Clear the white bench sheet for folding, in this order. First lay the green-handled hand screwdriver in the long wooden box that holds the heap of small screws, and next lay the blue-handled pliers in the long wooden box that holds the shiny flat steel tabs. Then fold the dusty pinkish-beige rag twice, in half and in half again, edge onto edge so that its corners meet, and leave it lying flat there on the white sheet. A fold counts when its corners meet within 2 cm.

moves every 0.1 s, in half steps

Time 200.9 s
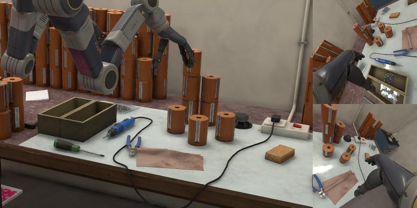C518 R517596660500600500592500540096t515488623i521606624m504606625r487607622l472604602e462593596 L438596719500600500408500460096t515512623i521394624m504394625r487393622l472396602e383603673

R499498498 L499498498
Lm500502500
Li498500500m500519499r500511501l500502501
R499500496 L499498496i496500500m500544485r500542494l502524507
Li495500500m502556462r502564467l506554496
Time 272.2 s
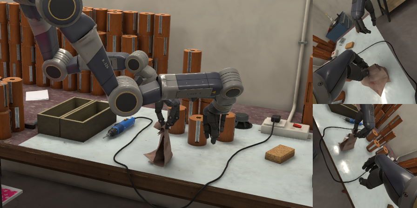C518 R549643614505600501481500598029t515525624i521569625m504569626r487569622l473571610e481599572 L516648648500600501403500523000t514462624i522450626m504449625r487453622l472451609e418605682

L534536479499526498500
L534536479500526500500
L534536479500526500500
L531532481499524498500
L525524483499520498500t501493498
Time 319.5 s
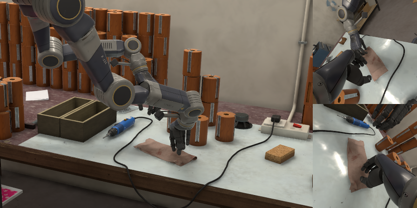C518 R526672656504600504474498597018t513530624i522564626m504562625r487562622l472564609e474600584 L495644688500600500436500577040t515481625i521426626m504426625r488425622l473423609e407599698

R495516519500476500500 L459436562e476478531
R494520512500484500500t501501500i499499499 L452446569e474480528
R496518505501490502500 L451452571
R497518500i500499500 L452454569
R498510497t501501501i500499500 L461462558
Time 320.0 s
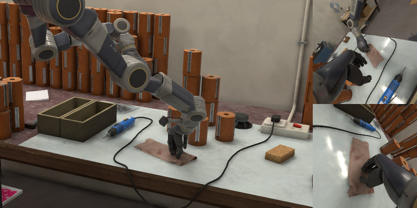C518 R525677659503600504463497593018t514530624i521564625m504563625r487562622l472565609e484589592 L484631706500600500436500577040t515481625i521426626m504426625r488425622l473423609e399593704

L472472539
R497502487500506497500t501502500i500498499r500495500l500495500 L484484522
R496502475500514500500t501507498i499495499m500498500l500494500 L495494506
R492502463500522500500t500504499r500495500
R491502456500528500500i500497500
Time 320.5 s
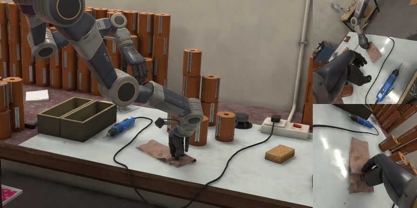C518 R525678654505600504475497597008t515537623i521559625m504561625r487557622l472559609e477597586 L480627712500600500436500577040t515481625i521426626m504426625r488425622l472423609e397591706

R488500451500530500500l501499500
R487500450500532500500t500499500r500499500l501499500
R483502452500532500500t500498500m500499500r500498500l500498500 L499498498
R477502454498532501500t500498501i500501500
R474502457498534501500t500498501
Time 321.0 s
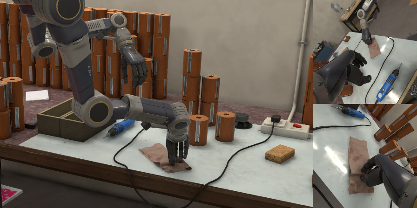C518 R521678642505600502505497600009t515535623i521559625m504560625r487555622l472557609e460609573 L480627712500600500436500577040t515481625i521426626m504426625r488425622l472423609e397591707

R471502459500536500500t500498501
R466502463500536500500
R463502468498536501500
R462502474498536501500
R460502478500534500500
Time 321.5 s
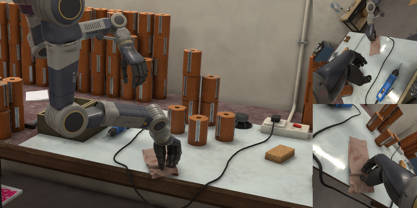C518 R512678634506600500537498593010t515535624i521559625m504560625r487555622l472557609e444613562 L480627712500600500436500577040t515481625i521426626m504426625r488425622l472423609e398591707

R462500484500532500500
R467500487500526500500
R478500491500518500500
hold
hold
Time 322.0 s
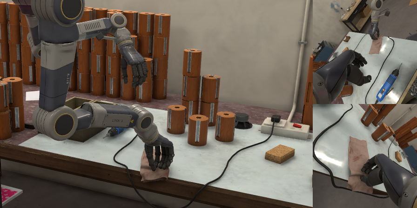C518 R507678632506600499552498585010t515535624i521559625m504560625r487555622l472557609e438613555 L480627712500600500436500577040t515481625i521426626m504426625r488425622l472423609e398591707

hold
hold
hold
L499498496
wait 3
R495500491
